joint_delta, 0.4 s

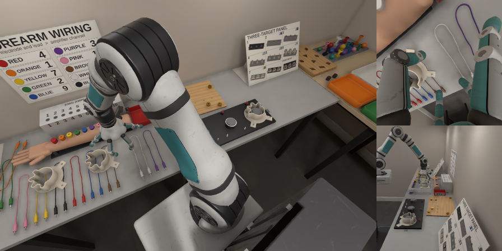R joints -15 27 114 0 40 -155, 525 127 104, 0 0 -100, -99 17 0, 95, tips 0 -56 147, 110 -36 132, 33 45 147, -33 45 146, -113 -36 129. Torso joints 679. Base. Head -37 54. Camera 1 143 816, 47 -36 -80, -60 -80 0

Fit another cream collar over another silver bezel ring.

R418564391502540478500t500500500i504499496m500500500r499500500l501500500 B500500500 E501499
